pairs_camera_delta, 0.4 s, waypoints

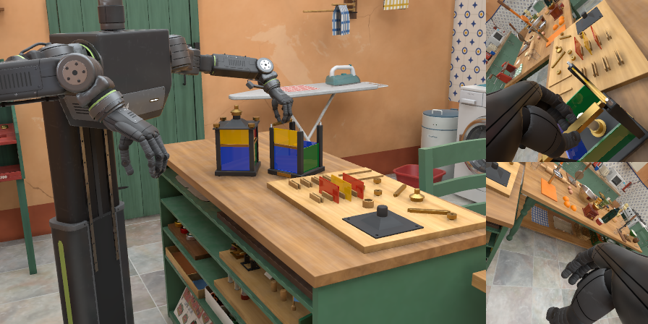R -180 14 998, 3 96 26, 98 2 -18, 40, tips 13 13 104, 18 66 105, 3 66 106, -10 66 102, -23 68 92. L 139 -151 1984, 5 96 27, -71 -16 69, 8, tips 13 -30 103, 19 -51 105, 5 -50 104, -8 -36 47, -18 -35 43. Base. Camera 572, -3 -96 -26

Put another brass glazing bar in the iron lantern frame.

R: position x=+0 y=+0 z=+0 grip=+1 thumb thumb_x=+0 thumb_y=+0 thumb_z=+0 index index_x=+0 index_y=+0 index_z=+0 middle middle_x=+0 middle_y=+0 middle_z=+0 ring ring_x=+0 ring_y=+1 ring_z=+0 little little_x=+0 little_y=+0 little_z=+0 | L: position x=+0 y=+8 z=+3 rotation rx=-0.1 ry=+0.0 rz=+0.0 grip=-8 thumb thumb_x=+0 thumb_y=-9 thumb_z=-3 index index_x=+0 index_y=+3 index_z=-1 middle middle_x=+0 middle_y=+7 middle_z=-3 ring ring_x=+0 ring_y=+0 ring_z=+0 little little_x=+1 little_y=+1 little_z=+1 | base forward=+0 left=+0 turn_left=+0.0
